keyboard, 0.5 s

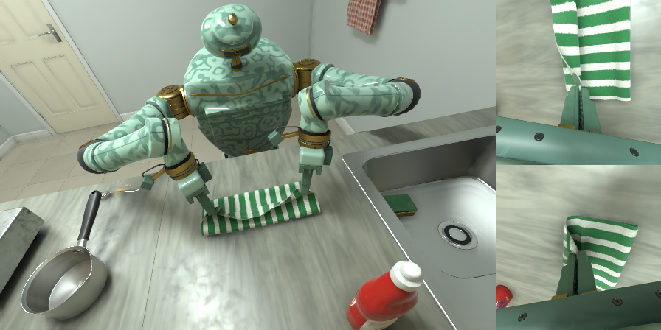R -159 443 319, 23 96 -18, -42 26 87, 2. L 80 442 356, -15 96 -25, 19 27 94, 3. Camera 1312, -10 69 72, 99 14 0

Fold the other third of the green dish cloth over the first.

R> a14 f31 w48 k15 q20 l5 L> a3 f31 w54 k16 e20
